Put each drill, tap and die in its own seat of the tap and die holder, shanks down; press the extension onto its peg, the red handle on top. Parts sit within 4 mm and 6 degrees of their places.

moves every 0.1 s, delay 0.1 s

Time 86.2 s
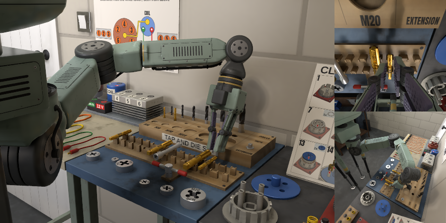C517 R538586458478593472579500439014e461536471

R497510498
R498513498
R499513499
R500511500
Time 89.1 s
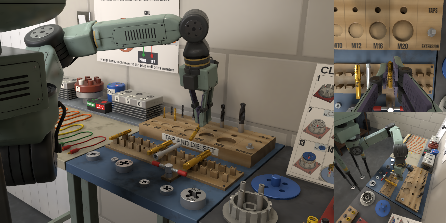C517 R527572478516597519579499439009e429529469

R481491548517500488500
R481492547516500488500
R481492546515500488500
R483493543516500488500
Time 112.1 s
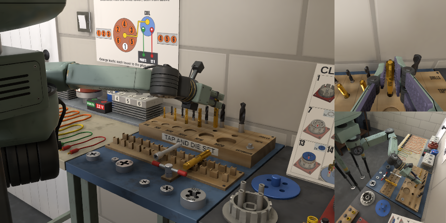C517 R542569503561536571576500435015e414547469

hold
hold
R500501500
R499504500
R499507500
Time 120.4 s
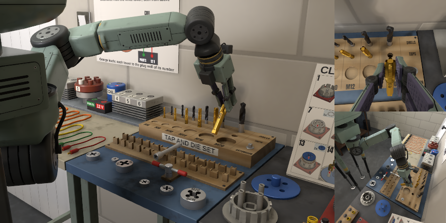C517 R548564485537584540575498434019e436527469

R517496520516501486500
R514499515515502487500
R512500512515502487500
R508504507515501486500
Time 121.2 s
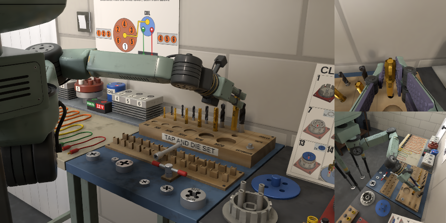C517 R555567493564538567572500431019e428539471

R499508499e496510502
Re500503501
R500501500500500500500
hold
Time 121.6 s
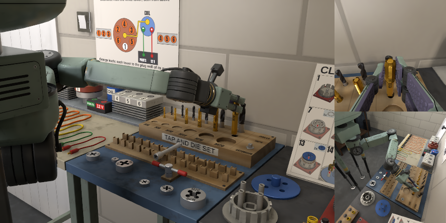C517 R555569493565536567572500431019e427542472

hold
R500500499
R501501498
R501505498
R500508500
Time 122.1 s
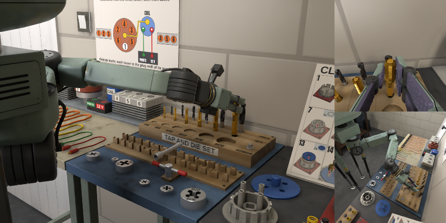C517 R555569493565536567572500431019e427542472

hold
R500501500
hold
hold
R500506500
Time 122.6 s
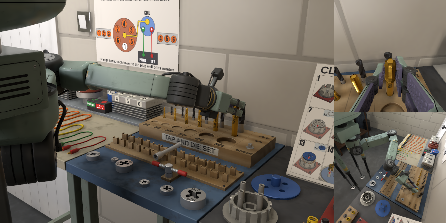C517 R555571493565536567572500431019e428544472

R500511500e500506501
R500513499e501506501
R500511499e500504501
R500507499500500500500e500503501
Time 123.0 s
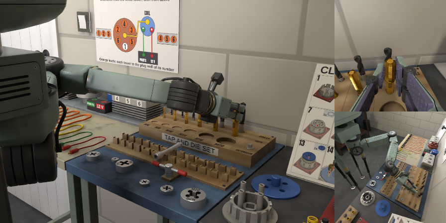C517 R555575493565536567572500431019e428546473

R500504499500500500515
R500500499500500500512
hold
hold
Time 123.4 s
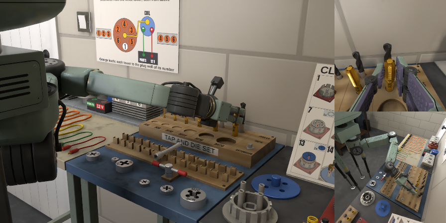C517 R555577493565535567572500431028e428547473

hold
hold
R499500499
R495499495
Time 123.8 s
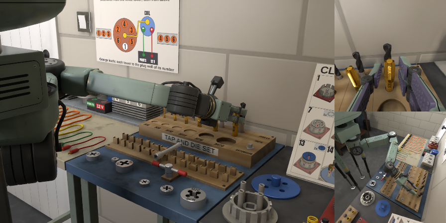C517 R555577493565536567572500431031e428547473

R489496490499500501500
R481494485496500504500
R471493480493500508503e479475490
R460495481489500511500e469469484
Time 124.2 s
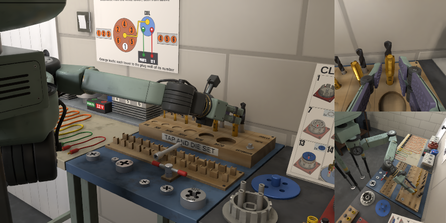C517 R551575489564539566572500431031e425545472

R450499483486500514500e459470479
R445504486485500515495e455474475
R444507488485500515500e456480473
R443508489485500515500e457485472
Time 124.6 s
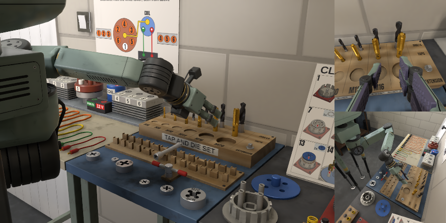C517 R532575481556560558572501431033e410534464

R444508489485501515500
R444508490485501515500
R443508490484500515500
R442507489484500515500
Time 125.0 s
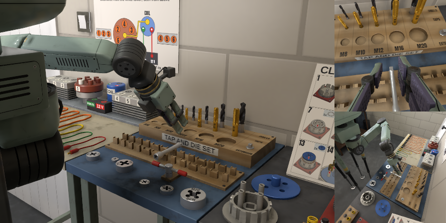C517 R508578477541580543571501430029e393530452

R444505490485500515500
R448506490485500515500
R452508490484500516500
R460512491484500516500
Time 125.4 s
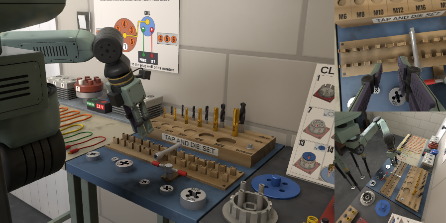C517 R486580472524594524571500430029e382530442

R469516493485500515500
R480520495488500513500
R489520498492500509500
R496516499496500505500
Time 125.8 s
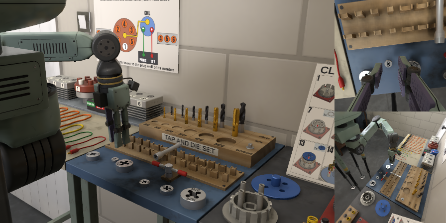C517 R472587469505600504571500429029e382529442

R499510500498500502500
R500505500
hold
hold
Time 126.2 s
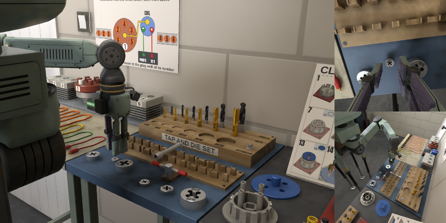C517 R471592469500600500571500429029e384529444

R500506500
R499511500
R499513500
R499512500
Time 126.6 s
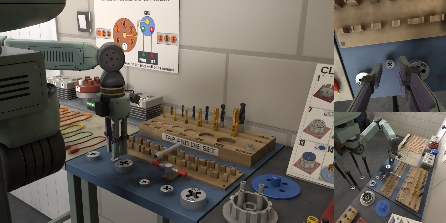C517 R471594469500600500571500429029e384530445

R500510500
R500507500
hold
hold
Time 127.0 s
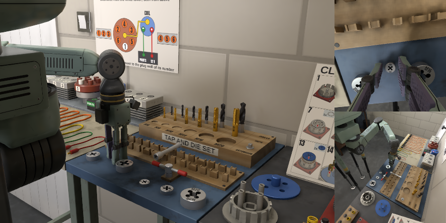C517 R471598469500600500571500429029e384532445

R500500500500500500480
hold
hold
hold
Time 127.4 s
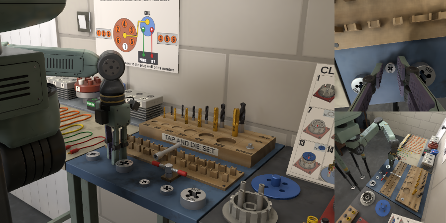C517 R471598469500600500571500429022e384532445

hold
hold
hold
hold
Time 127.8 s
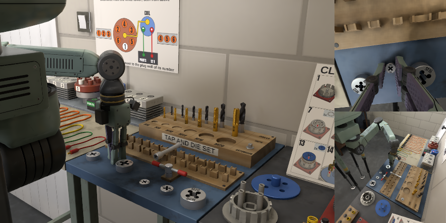C517 R471598469500600500571500429018e384532445

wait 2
R500499500
R500494500
R500488500
R500478501
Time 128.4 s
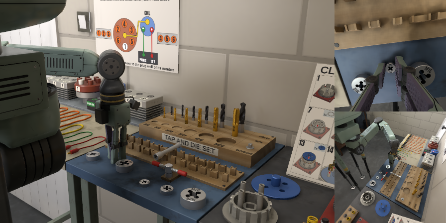C517 R471597469500600500571500429018e384532445

R501470503500499500500
R504466510500498500500
R509467520500498500500
R514477531500498500500
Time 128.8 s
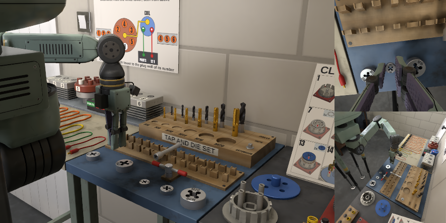C517 R471586470500600500572500430018e385527444

R518490539500498500500
R520499543500498500500
R520501545501498500500
R519502545501497500500
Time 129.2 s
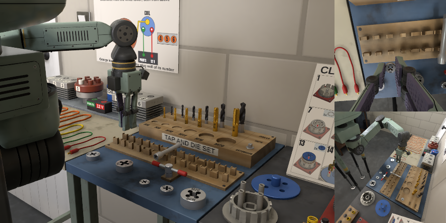C517 R478580485500600499574499432018e395525451

R519501546
R520501547501498500500
R520500545502498500500
R518500541502497500500
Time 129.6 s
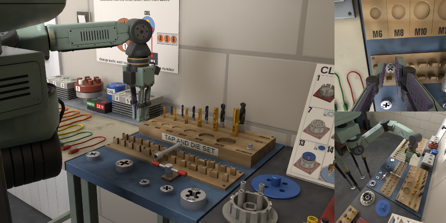C517 R486580505500600499576499435018e408527461

R517501537
R515505532501498500500
R512510526501498500500
R508513518501498500500
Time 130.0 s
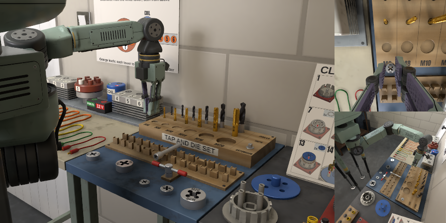C517 R494581521500600499578500438018e423530468

R504515511
R502513506
R501510502
R500505500
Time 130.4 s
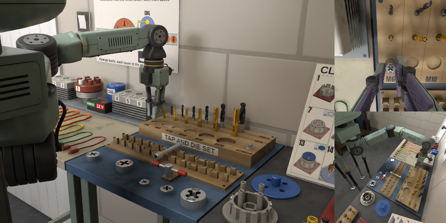C517 R495586526500600500579500439018e425532469

hold
hold
hold
R501502500
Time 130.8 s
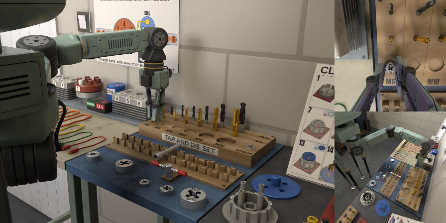C517 R495587526500600500579500439018e425533469

R502504501
R502506501
R501506500
R500504500
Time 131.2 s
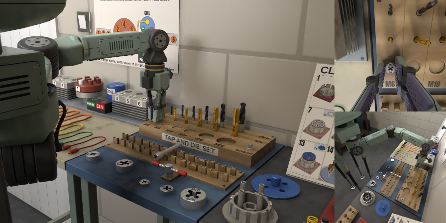C517 R496589526500600500579500439018e426534469

R500502500500499500515
R500501500500499500507
hold
hold
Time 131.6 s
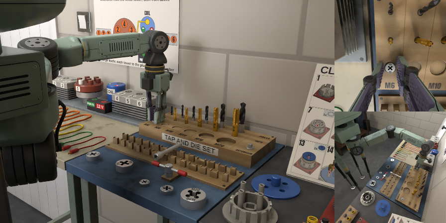C517 R496590526500600500580500439025e425534470

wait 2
R500500500
R500494499
R500487496
R499481486
R499482474500500500512
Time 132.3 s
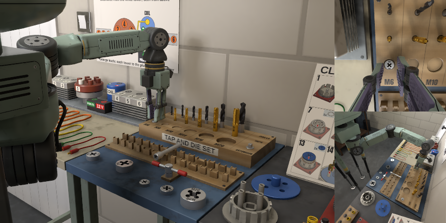C517 R496585523500600500580500439025e424532468

R498489462
R498496453
R498499449
R497499448
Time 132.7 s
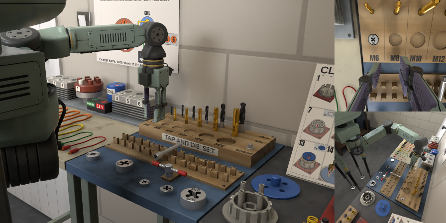C517 R495582508500600501580501439037e417528465

R497499446e478504492
R498499447e481513497
R499499448
R499499449
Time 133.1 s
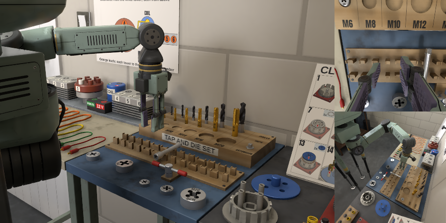C517 R495582486500600501580501439037e409528461

R498500449
R497501448
R497501448e493498495
R498501447e497510503
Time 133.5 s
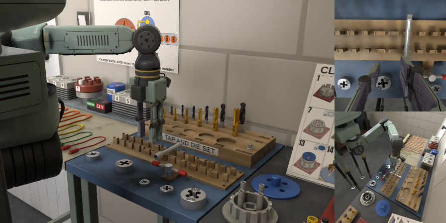C517 R494582465500600501580501439037e404526458

R499501450e502511506
R500502453
R499507461
R499512468
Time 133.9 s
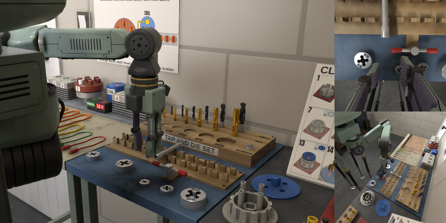C517 R493583445500600501580501439037e404527459

R500516479
R500517488
R500515495
R500510499
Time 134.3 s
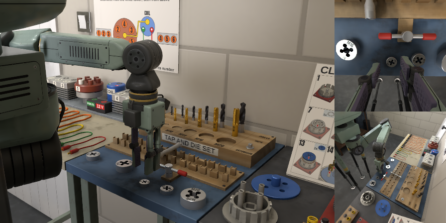C517 R493589437500600500580501439037e406527460

R500505500
hold
hold
hold
R501506500
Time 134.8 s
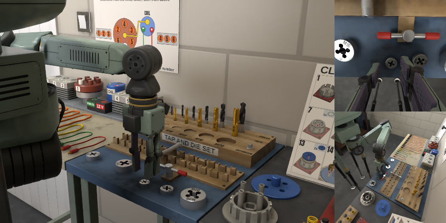C517 R493591437500600500580500439037e406528460

R501511499
R501514499500501500500
R501512498
R500510499
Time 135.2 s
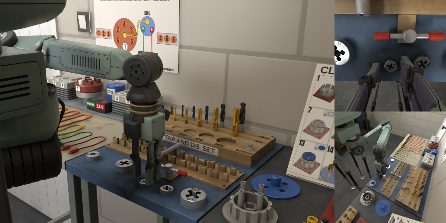C517 R493596437500600500579500439037e407529461

R500507499
hold
hold
hold
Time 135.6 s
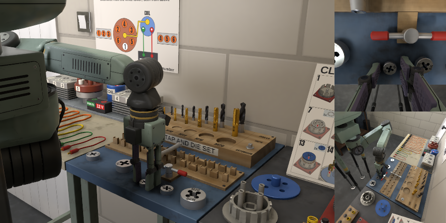C517 R494598436500600500579500439037e407530462

R500500500500500500476
hold
hold
hold
hold
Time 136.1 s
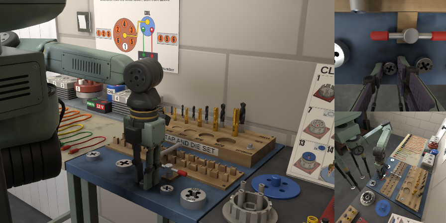C517 R494598436500600500579500439024e407530462

hold
hold
hold
hold
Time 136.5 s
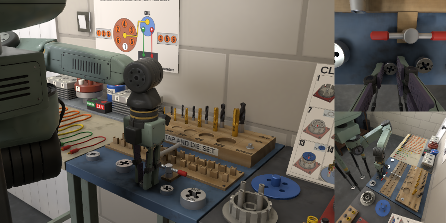C517 R494598436500600500579500439023e407530462

hold
R500497500
R500491500
R500483500
R499475501
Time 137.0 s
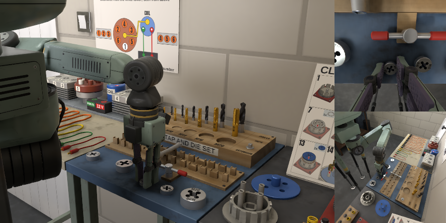C517 R494596436500600500579500439023e407530461

R500469507
R501465517500500500500
R503472529
R505484541
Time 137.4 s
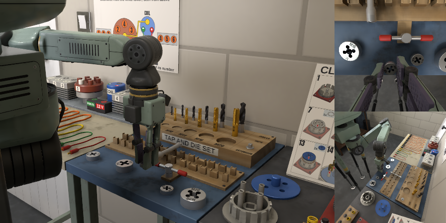C517 R494584439500600500579500439023e405526459

R506495547
R506499549
R507500549e506509507
R507501550e509509508
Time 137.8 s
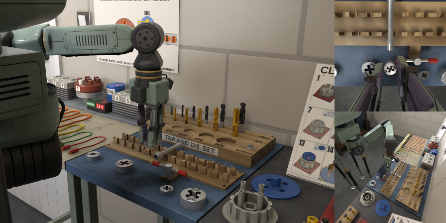C517 R496580457500600499579499439023e406528460

R508501550e511507508
R509502550e513505508
R508501550e515506509
R508500550
